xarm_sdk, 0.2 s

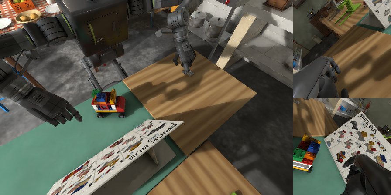R 438 -326 162, 0 0 -100, 83 56 0, 52, tips 15 1 124, 15 93 125, 7 44 74, -10 41 66, -21 39 60. L 467 198 91, 0 0 -100, -99 17 0, 26, tips 16 -19 107, 16 -75 108, 6 -44 74, -10 -40 66, -21 -39 59. Base. Camera 768 -229 592, -44 32 -84, 59 80 -1
right.set_servo_cartesian([437.8, -325.8, 162.2, -179.9, -0.1, 124.2])
right.set_gripper_position(463)
right.move_thumb(14.7, 0.9, 124.3)
right.move_index(14.7, 92.9, 125.3)
right.move_middle(6.5, 43.5, 73.8)
right.move_ring(-10.1, 40.7, 65.6)
right.move_little(-21.3, 38.8, 59.8)
left.set_servo_cartesian([466.8, 197.9, 90.7, 179.9, -0.2, -99.8])
left.set_gripper_position(230)
left.move_thumb(16.4, -18.5, 106.7)
left.move_index(16.4, -75.2, 107.7)
left.move_middle(6.0, -43.7, 74.0)
left.move_ring(-9.7, -40.0, 66.0)
left.move_little(-21.3, -38.9, 59.5)
base.move(0.0, 0.0, 0.0)

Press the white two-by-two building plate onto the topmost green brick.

right.set_servo_cartesian([437.8, -325.8, 162.1, -179.8, -0.1, 124.2])
right.set_gripper_position(462)
right.move_thumb(14.8, 1.2, 124.3)
right.move_index(15.0, 93.5, 125.2)
right.move_middle(6.5, 43.6, 73.9)
right.move_little(-21.1, 38.8, 60.0)
left.set_servo_cartesian([473.3, 247.1, 64.3, 179.9, -0.2, -97.1])
left.set_gripper_position(233)
left.move_thumb(16.0, -18.2, 106.9)
left.move_index(16.1, -75.5, 107.8)
left.move_middle(6.0, -43.7, 74.1)
left.move_ring(-9.6, -40.0, 65.3)
left.move_little(-21.0, -38.9, 59.6)
